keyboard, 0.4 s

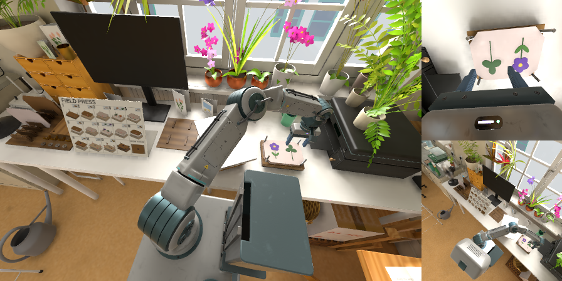R 428 661 486, 0 100 0, -99 0 12, 72. Base. Head -80 53. Camera 775, 0 79 61, 100 0 0

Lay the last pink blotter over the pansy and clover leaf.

> a7 r11 s1 q1
